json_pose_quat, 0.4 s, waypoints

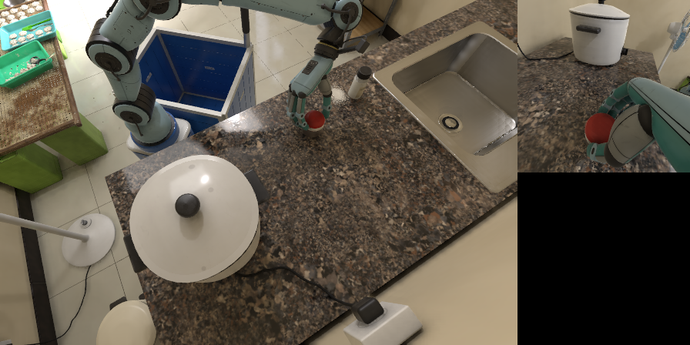R 255 649 56, 34 32 -88, 69 -72 1, 54, tips 19 18 148, 26 90 149, 4 91 149, -14 83 145, -33 86 130. Camera 713 623 649, -39 -13 -91, -26 96 -3
{"arm": {"position": [0.255, 0.649, 0.056], "rotation": [0.088, -0.900, -0.363, -0.224], "gripper": 0.054, "thumb": [0.019, 0.018, 0.148], "index": [0.026, 0.090, 0.149], "middle": [0.004, 0.091, 0.149], "ring": [-0.014, 0.083, 0.145], "little": [-0.033, 0.086, 0.130]}}

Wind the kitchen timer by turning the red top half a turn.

{"arm": {"position": [0.256, 0.648, 0.065], "rotation": [0.145, -0.771, -0.589, -0.193], "gripper": 0.039, "thumb": [0.021, 0.051, 0.141], "index": [0.024, 0.070, 0.145], "middle": [0.005, 0.080, 0.147]}}
